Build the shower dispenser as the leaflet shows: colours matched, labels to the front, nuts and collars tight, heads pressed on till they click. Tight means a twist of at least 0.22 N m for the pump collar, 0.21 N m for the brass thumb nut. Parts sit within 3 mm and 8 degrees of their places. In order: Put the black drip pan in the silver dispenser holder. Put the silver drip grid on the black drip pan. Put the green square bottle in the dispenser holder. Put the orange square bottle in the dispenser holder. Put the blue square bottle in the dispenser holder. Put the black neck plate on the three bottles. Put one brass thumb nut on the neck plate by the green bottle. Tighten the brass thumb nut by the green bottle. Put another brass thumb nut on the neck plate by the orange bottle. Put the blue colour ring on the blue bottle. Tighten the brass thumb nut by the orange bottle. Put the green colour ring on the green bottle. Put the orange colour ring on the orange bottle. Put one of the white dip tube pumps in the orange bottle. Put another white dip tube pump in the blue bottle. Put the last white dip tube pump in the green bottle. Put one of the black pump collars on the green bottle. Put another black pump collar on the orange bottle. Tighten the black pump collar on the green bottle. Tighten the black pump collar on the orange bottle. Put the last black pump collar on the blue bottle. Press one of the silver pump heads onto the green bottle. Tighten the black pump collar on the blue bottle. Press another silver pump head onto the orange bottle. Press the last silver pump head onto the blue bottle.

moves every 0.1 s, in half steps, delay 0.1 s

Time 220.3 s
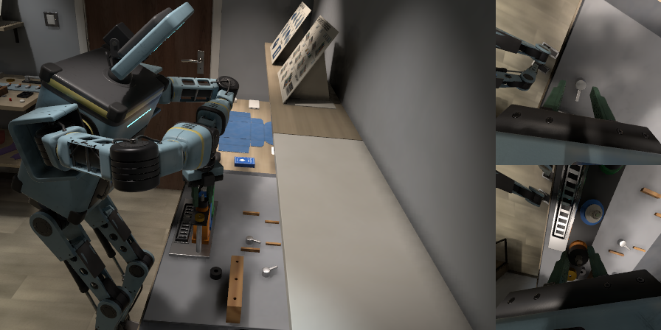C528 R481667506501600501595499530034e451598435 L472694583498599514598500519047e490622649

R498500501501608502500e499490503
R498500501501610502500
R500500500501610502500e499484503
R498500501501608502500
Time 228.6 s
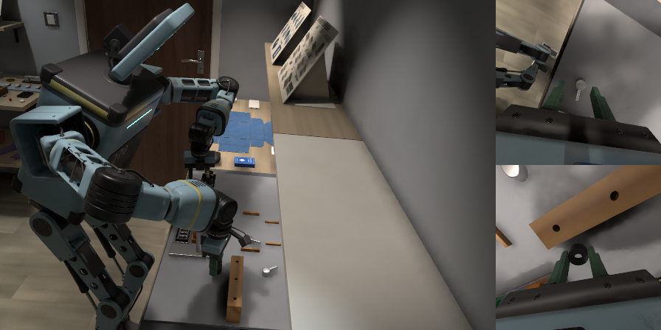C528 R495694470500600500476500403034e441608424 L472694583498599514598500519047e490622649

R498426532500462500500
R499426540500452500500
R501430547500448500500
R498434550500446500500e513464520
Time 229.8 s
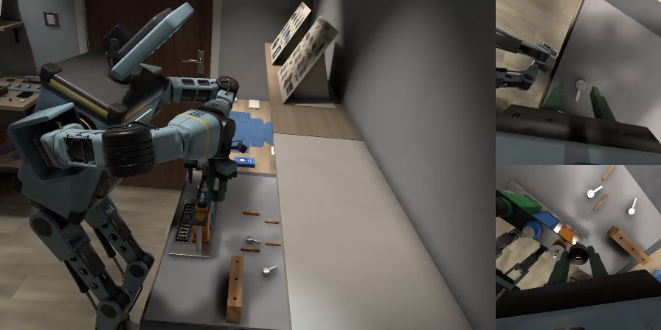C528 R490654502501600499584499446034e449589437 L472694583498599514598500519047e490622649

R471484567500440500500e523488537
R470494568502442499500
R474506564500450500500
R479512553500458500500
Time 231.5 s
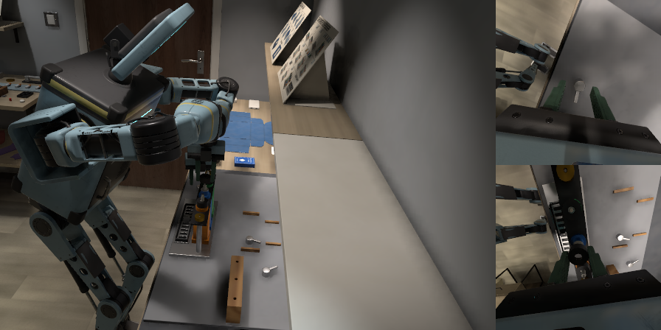C528 R481657524500600499600500504034e459591451 L473697584498599514598500519047e490624649

R500510500 L504508502
R500510500 L503510501
R500510500 L500510500
R500510500 L499510498
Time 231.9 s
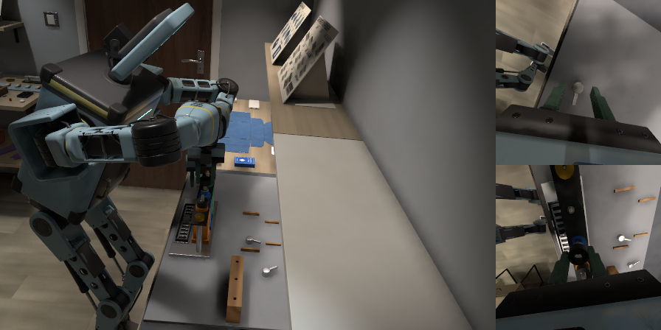C528 R481659524500600499600500504034e459592451 L473699584498599514598500519047e490625649

R500510500 L500510500
R500510500 L500512500
R500510500 L500512500
R500510500 L500510500498500501460
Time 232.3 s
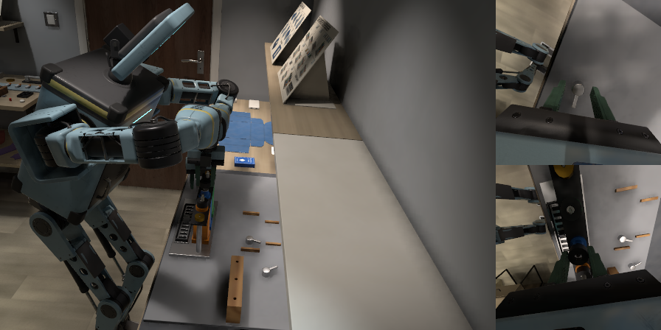C528 R481661524500600499600500504034e460593451 L473701584498599514598500519047e490626649

R500510500 L500506500498500501460
R500510500 L500502500500500500461
R500510500
R500510500
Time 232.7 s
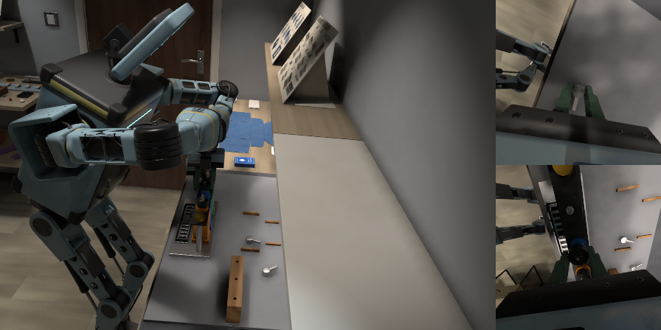C528 R481663524500600499600500504034e460595451 L473702584497599513598500519023e490627649

R500510500
R500510500
R500508500
Re500496504
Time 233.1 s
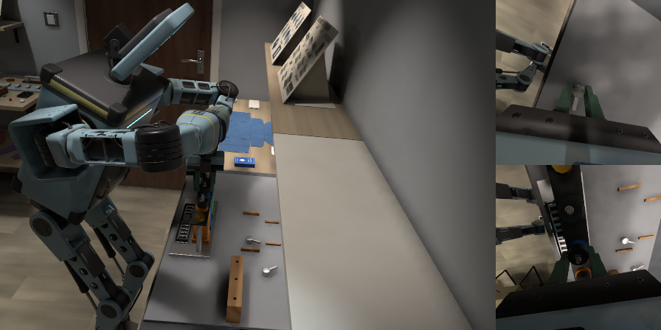C528 R481666524500600499600500504034e460596451 L473702584497599513598500519023e490627649

hold
hold
R500500500502544499500
R500500500502586499500
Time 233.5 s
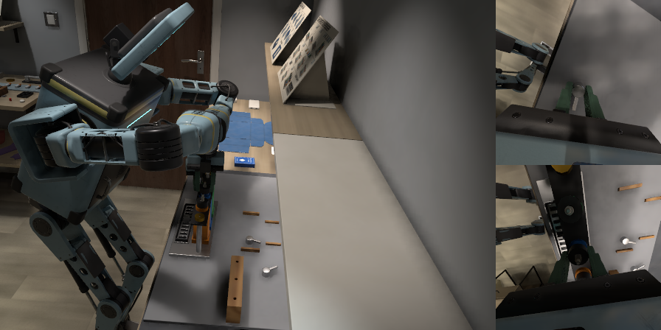C528 R481666524500600499600500500034e460595451 L473702584497599513598500519023e490627649

R498500501502600499500e498484504
R498500501500602500500
R500500500500602500500e496480505
R500500500502602499500
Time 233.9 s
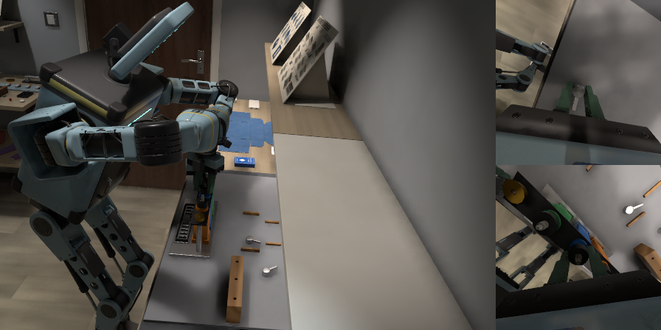C528 R481666524500600499572499431034e460591452 L473702584497599513598500519023e489626649

R500500500502602499500
R500500500500602500500e496480509
R501500502500602500500
R500500500499602498500
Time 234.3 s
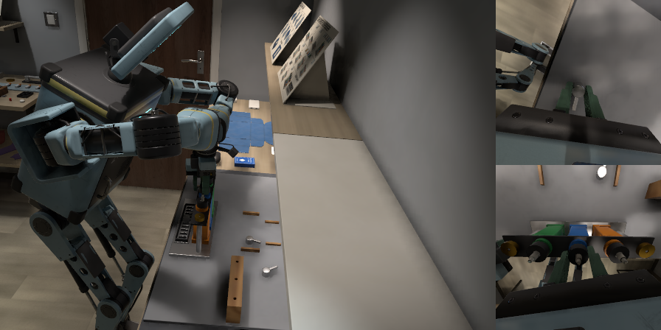C528 R481666524500600500502500400034e459587454 L473702584497599513598500519023e490627649

R502500499499602498500e495476510
R502500499500602500500
R500500500500602500500
R500500500500602500500e493472516
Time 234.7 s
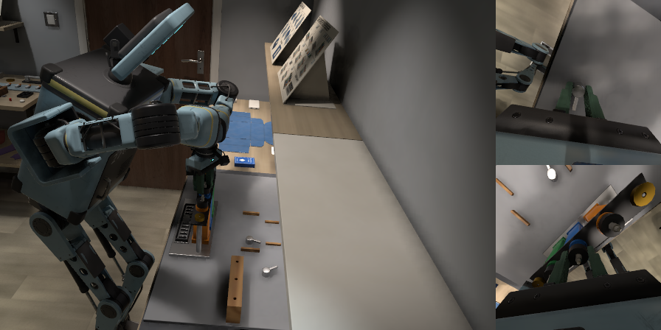C528 R481666524501600500431500427034e458583456 L473702584497599513598500519023e490627649

R500500500500602500500
R500500500500594500500
R500500500500558500500
R499498498500520500500
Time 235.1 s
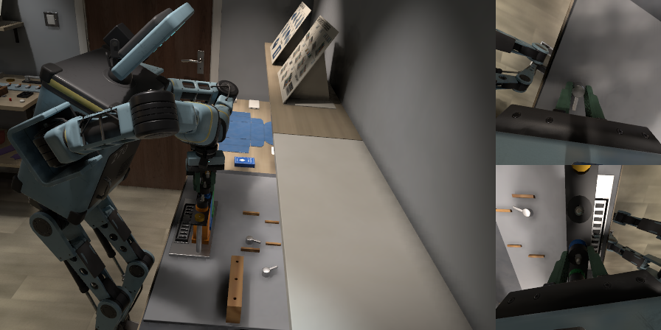C528 R481666524501600500401501489034e456578458 L473702584497599513598500519023e490627649

hold
R500500500498500501500
hold
hold
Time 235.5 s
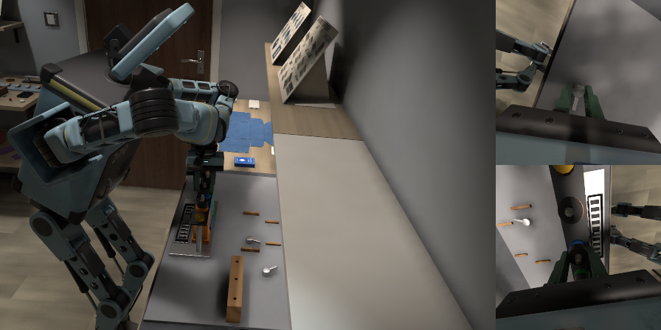C528 R481666524501600500400501493034e457578459 L473702584497599513598500519023e490627649

R499498498500500500514
R499498498500500500513
hold
hold
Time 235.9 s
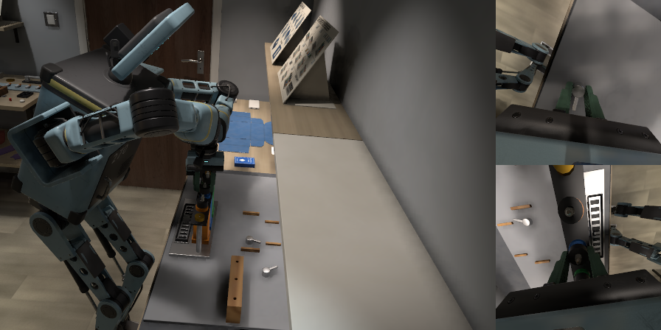C528 R481666524501600500400501493034e456578458 L473702584497599513598500519023e490627649

hold
hold
R500502500500492500500
R500502500500454500500
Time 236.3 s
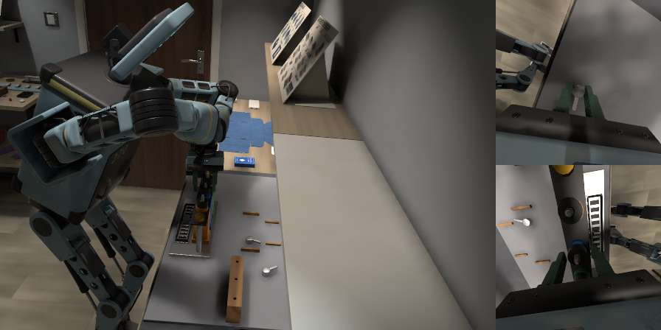C528 R481666524501600500400501492047e456578458 L473702584497599513598500519023e490627649

R500500500498412501500
R500500500498392501500
R502500499500390500500e506524487
R502500499500390500500
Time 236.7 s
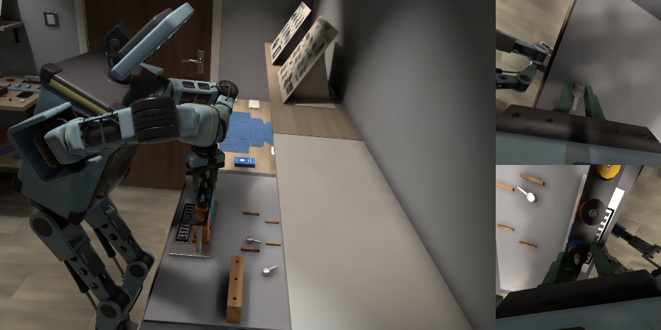C528 R481666524500600499426500433047e458583455 L473702584497599513598500519023e490627649

R500500500500388500500
R500502500500390500500e505520492
R500500500500390500500
R500500500500390500500
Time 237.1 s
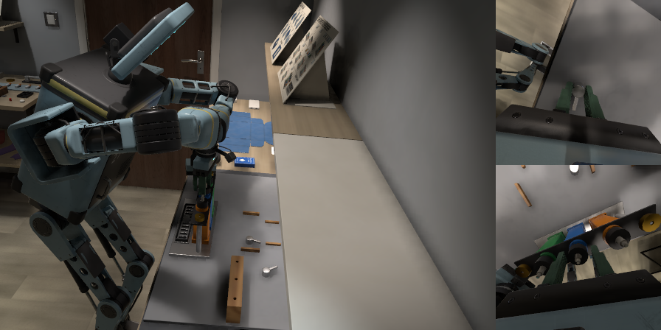C528 R481666524501600499501499400047e459588453 L473702584497599513598500519023e490627649

R500500500500390500500
R500502500500388500500e503518493
R500502500500388500500
R500500500500390500500
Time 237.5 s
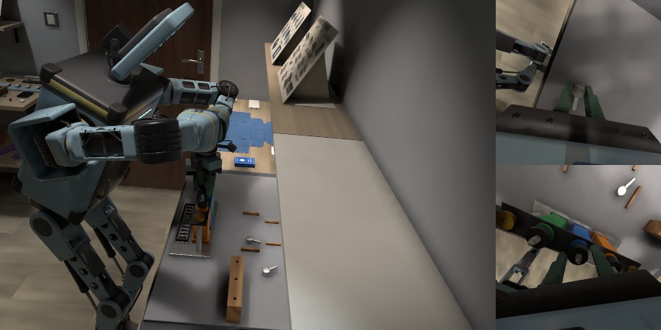C528 R481666524501600500576499435047e460593452 L473702584497599513598500519023e490627649

R500498500500390500500e500510496
R499500498500390500500
R500500500500390500500
R500502500498390501500
